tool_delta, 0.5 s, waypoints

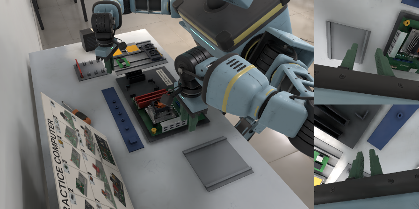R -211 633 945, 1 100 0, -31 0 -95, 14. L 83 570 560, 0 100 1, -40 -1 91, 39. Base. Camera 732, -1 66 75, 100 2 0

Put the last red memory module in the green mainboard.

R396477509500499552505 L500500500 B500500500
